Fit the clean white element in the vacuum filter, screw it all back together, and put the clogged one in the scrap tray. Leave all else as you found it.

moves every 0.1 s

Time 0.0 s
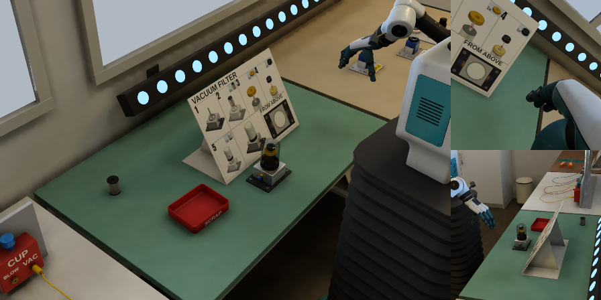C538 R606718626500600500431500572096t515488623i521606624m504606625r487607622l472604602e694704609

R499499499
hold
R499499498
R498499496499499500500
R497500495497498501500
R497500493496498501500
R497500492495498501500
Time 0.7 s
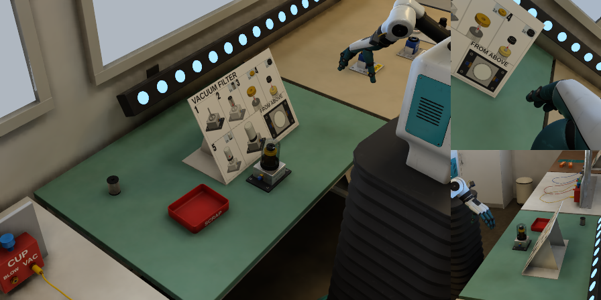C538 R605719624499600495429502570096t515488623i521606624m504606625r487607622l472604602e694704609

R496500490494497501500
R496501488493496502500
R496501486492496503500
R496500485490496503500
R495499484489496503500
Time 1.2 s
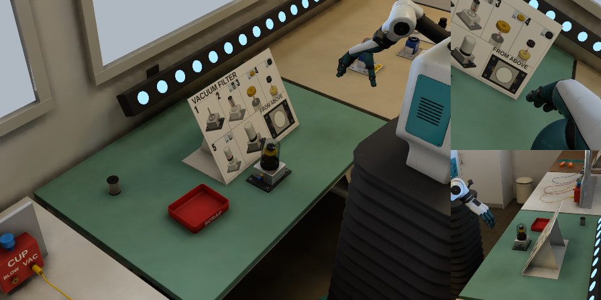C538 R603720617495598480424509564096t515488623i521606624m504606625r487607622l472604602e695704608

R494497483488495504500
R494496481488495504500
R495495481486495505500
R495493481485496506500
R495490481484496507500
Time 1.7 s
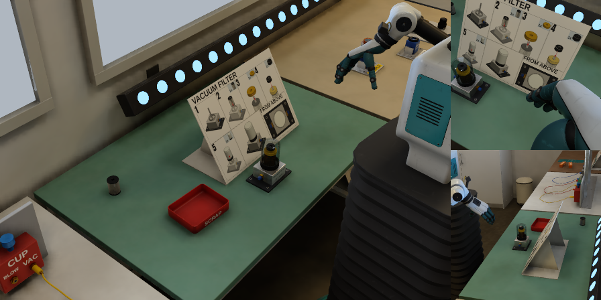C538 R601717607489590457418516555096t515488623i521606624m504606625r487607622l472604602e696705607

R494488481483496507500
R494485482482496508500
R494482484480497508500
R495480487480498509500
R495477490479499510500
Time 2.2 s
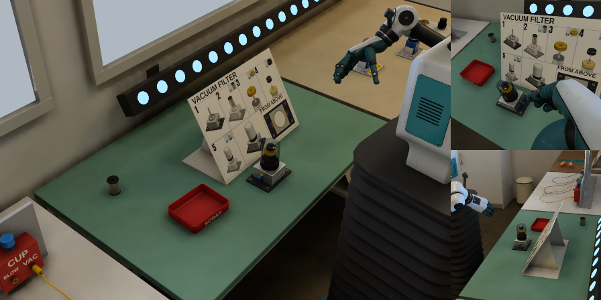C538 R598708598480568429412520544096t515488623i521606624m504606625r487607622l472604602e697706605

R496474493478501510500
R496472496476502510500
R496470501475503511500
R495468507473504511500
R496468513470507510500
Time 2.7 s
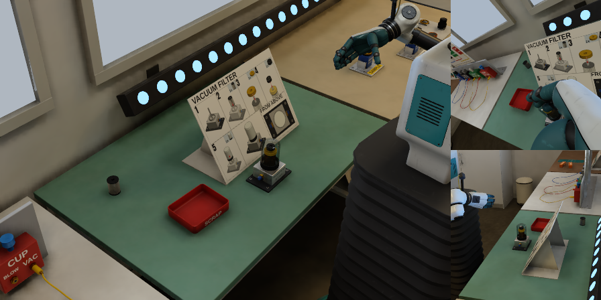C538 R596691598466526409410521539096t515488623i521606624m504606625r487607622l472604602e700707603

R496468518465509510500
R496469524458511508500
R495473530449512505500
R494482530445511501500
R494492524447507498500
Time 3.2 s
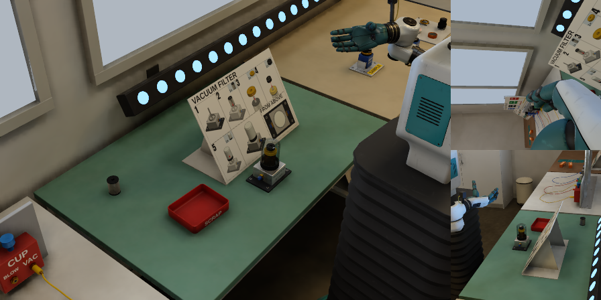C538 R594676613450450429415544530096t515488623i521606624m504606625r487607622l472604602e700714595

R494497518450503498500
R494499514454501498500
R495501514455500499500
R496502514455500500500
R497503516453500502500
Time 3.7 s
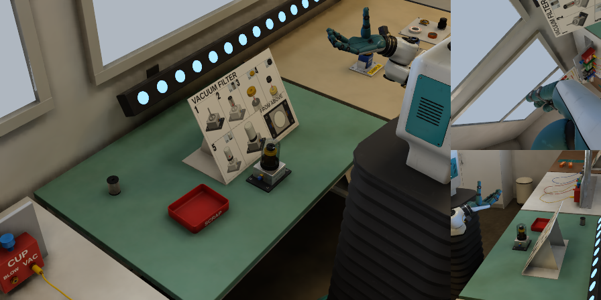C538 R592675624448415490416553488096t515488623i521606624m504606625r487607622l472604602e696725583

R498503518453499504500
R500503524450500506500
R503505529448501508500
R505509533447503510500
R506514533450503511500
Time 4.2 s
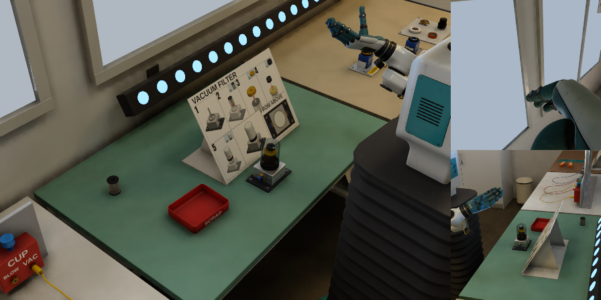C538 R594680642461434564410512457096t515488623i521606624m504606625r487607622l472604602e691732571

R505518531453503510500
R503522528455503510500
R501525525455502510500
R499527520456501509500
R496528514457500509500
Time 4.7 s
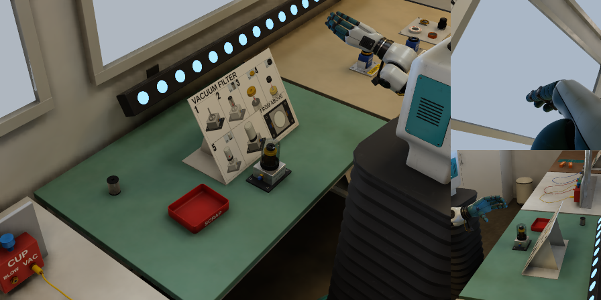C538 R597695656470496595412464470096t515488623i521606624m504606625r487607622l472604602e686735568

R493530509458500509500
R491530505458500509500
R490528500459500508500
R490527496461501507500
R491524494464502506500
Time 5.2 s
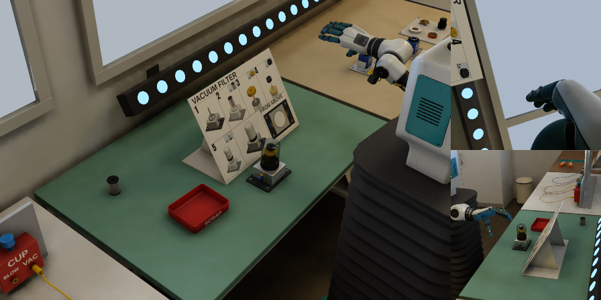C538 R592713656466556576419441507096t515488623i521606624m504606625r487607622l472604602e679736570

R491522493466504505500
R493519492469505503500
R494517492472507501500
R496514494475509500500
R498511495478510499500
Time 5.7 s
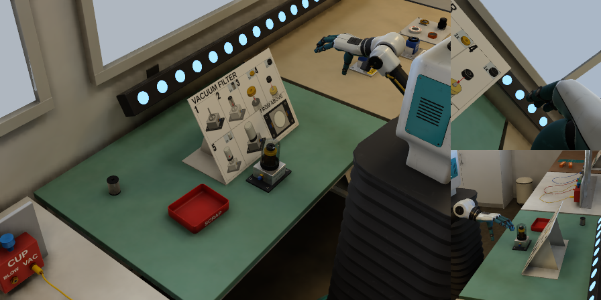C538 R590724652470585543426451545096t515488623i521606624m504606625r487607622l472604602e669738573

R501509496481511498500
R502507497484513497500
R503506498486514496500
R503504498487514496500
R504502497489514495500
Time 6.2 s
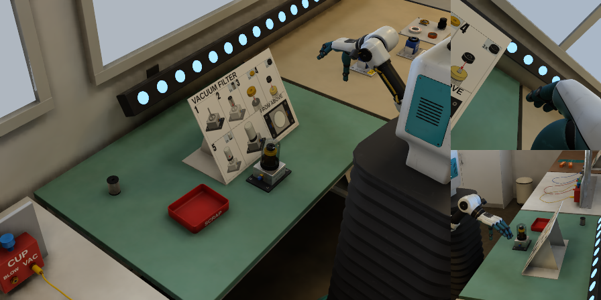C538 R592728650482596523438471573096t515488623i521606624m504606625r487607622l472604602e656738573

R504501496490514495500
R504500494491514495500
R504499493492513495500
R504499493493512496500
R503498493494511496500
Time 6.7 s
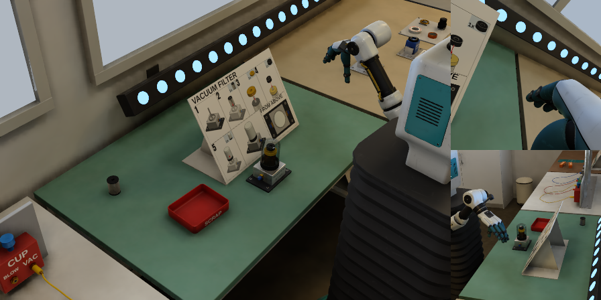C538 R595729647493599511456487589096t515488623i521606624m504606625r487607622l472604602e641737571

R503498492494510497500
R501497492494508497500
R501497492495507497500
R501496493496506498500
R501497493497505498500
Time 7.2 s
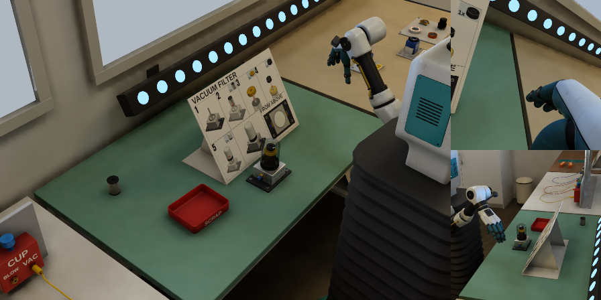C538 R596729643498600502468497595096t515488623i521606624m504606625r487607622l472604602e633735570

R501497494498504498500
R500498495498503499500
hold
R500498498
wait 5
R499497498
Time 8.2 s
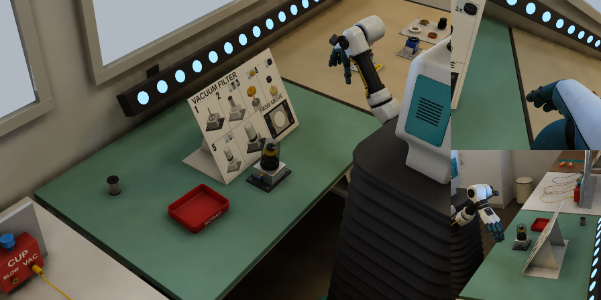C538 R596728642500600500471500596096t515488623i521606624m504606625r487607622l472604602e630734569

hold
R499498498500501500500
hold
hold
B500500501
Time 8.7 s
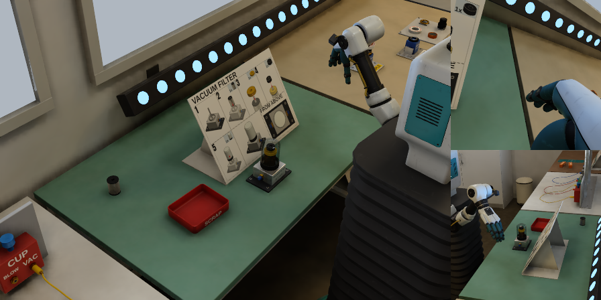C538 R596728642500600500472500596096t515488623i521606624m504606625r487607622l472604602e630734569

B497501508
B491503520
B485505534
B480506547
R501497496 B475507558
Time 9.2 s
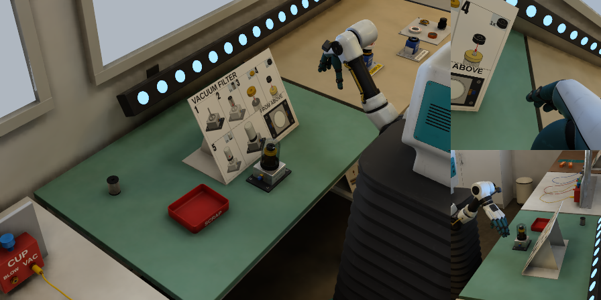C538 R585728631500600500462500592096t515488623i521606624m504606625r487607622l472604602e627734563

B470508566
B467509573
B466509578
B466509579
B467509577
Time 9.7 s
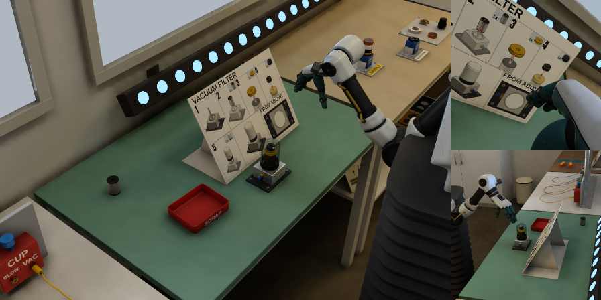C538 R566728601500600500438500579096t515488623i521606624m504606625r487607622l472604602e624734547

B469509573
B471508566
B475507556
B480506546
B486504534
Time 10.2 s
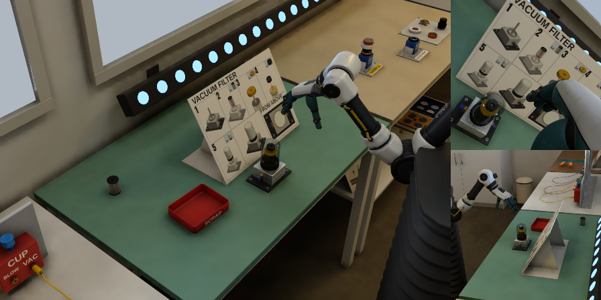C538 R556728574500600500423500564096t515488623i521606624m504606625r487607622l472604602e624734533

B491502520
hold
hold
hold
hold
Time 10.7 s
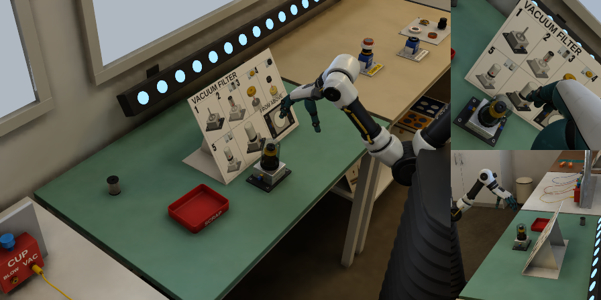C538 R555728572500600500422500562096t515488623i521606624m504606625r487607622l472604602e625734531

hold
hold
hold
hold
R490503506500506500500t500503501i500497501m500496500r500497500l500498501
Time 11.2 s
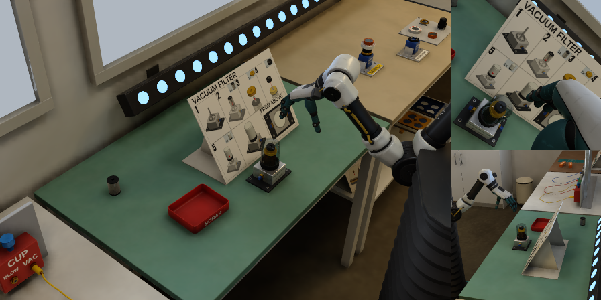C538 R555728572500600500422500563096t515488623i521606624m504606625r487607622l472604602e625734531

R479508513500514500500t500508501i500492501m500499500r500494500l500496502
R467513521500523500500t500516504i500492503m500496501l500496502
R461517525501527500500t500502500i500497500m500495500r500496500l500499501
R469524519501520500500t500503500i500497500m500490500r500495500l500495503
R483528510501510501500t500498498m500496499r500495500
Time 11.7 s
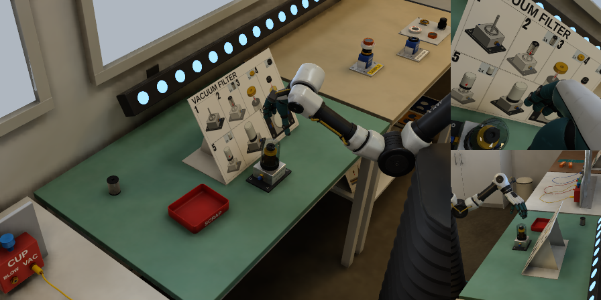C538 R539738582501600499449501586086t515496625i521597626m504597625r488598622l472599605e616729535

R495525503501504501500i500497500m500495500r500495500l500498501
R501517500t500499499m500498500l500498501
R502508498t500501499r500499500
Rt500519502i500491501m500494500
Rt502541498i499480500m500489499
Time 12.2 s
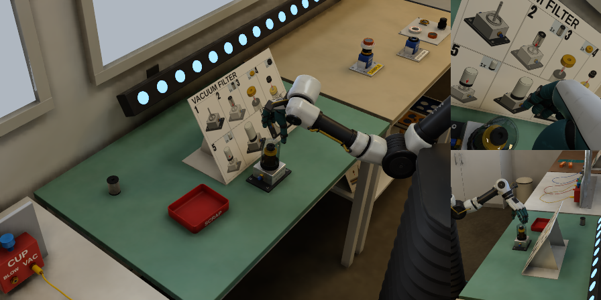C538 R539745583500600500451500587070t515506626i521590626m504592625r488595622l472595607e619731535

Rt500508500i500497500m500498500
R500499499500502500500t500490498i500503499m500499500r500495500l501496502
R499502498500512500500t499487499i501500499m500494500r500487500l501491503
R497506497500523500500t500490499i500502499m500499500r500495500l500496501
R495509496500532500500t500496500l500499500
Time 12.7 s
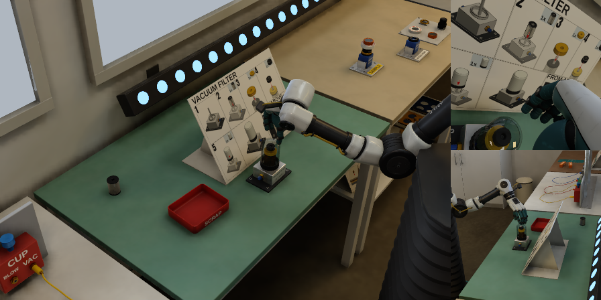C538 R538747582500600500471500596062t515509624i521585625m504585625r488586622l472589609e616729533

R495512496500537500500
R496514497500539500500l501499501
R498516498500540500500
R500517499500540500500l500499500
R501518499500540500500l500501500
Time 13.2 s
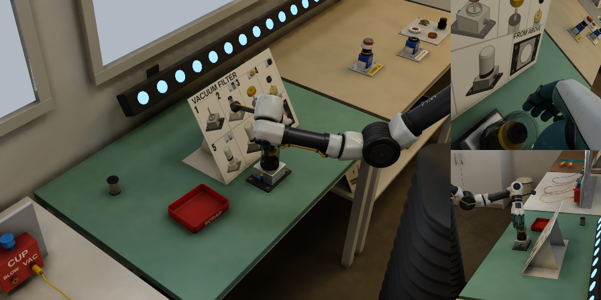C538 R536756581500600499540500592068t515505625i521588625m504588625r488589622l473588609e603720533

R501515500501535500500
R500512499501528500500
R501506499500516500500
hold
R501498499500501501500
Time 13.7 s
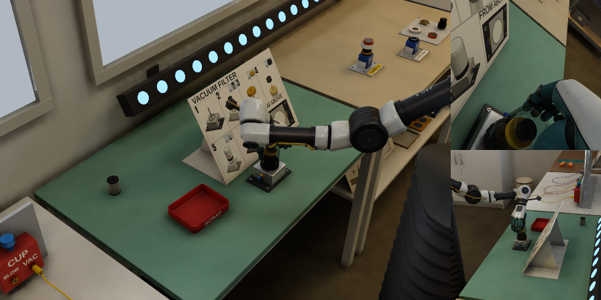C538 R536761581500600500568500573068t515505625i521588625m504588625r488589622l473590609e595710537

hold
hold
Rt500505500i500494500m500494500r500494500l500495500
Rt500511500i500488500m500488500r500488500l500488500
R501498499i500488500m500488500r500488500l500489500
Rt500510500i500501500m499500500r500495500l499496500
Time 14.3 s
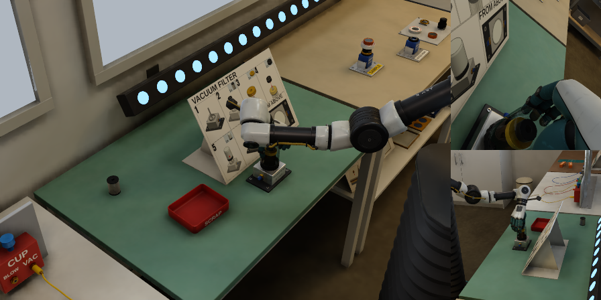C538 R536761582500600500568500573053t515513625i521582626m504581626r488579622l473580609e595710537

Rt500504499i500497499m500499499r500499500
Rt501519497i500490499m500496499l500501500
Rt502531492i500479497m501489497
Rt502532491i499478497m501488497
R501498499500499500500t502535490i499474496m501484497r500496500l500496500
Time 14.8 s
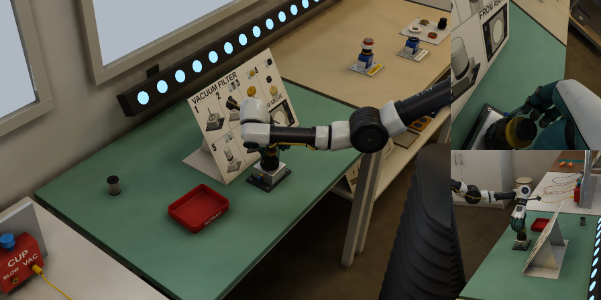C538 R536761581500600500568500573050t516517624i521582625m504582625r488578622l473580609e595710537

R502498499500493500500m500484497r500495500l500495500
R502499500500484500500
R501499500500468500500t501536489
R500499499500453500500
R500499499500443500500t496536488m502487497
